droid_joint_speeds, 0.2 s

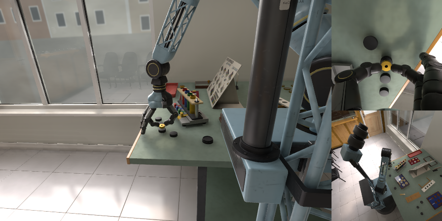R joints -43 37 14 116 -17 29 -39, 400 473 35, 0 0 -100, -31 95 0, 21, tips 0 -24 158, 30 95 176, 0 20 161, -30 95 176. Torso joints 530. Base. Camera -404 338 441, 92 13 -38, 12 -99 -5

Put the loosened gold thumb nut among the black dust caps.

[-0.01, 0.03, -0.01, 0.00, -0.01, -0.03, 0.01, 0.96, 0.000, 0.000, 0.000, 0.000, 0.000, 0.000, 0.000, 0.000, 0.000, 0.000, 0.000, 0.000, 0.000, 0.000, 0.000, 0.00]
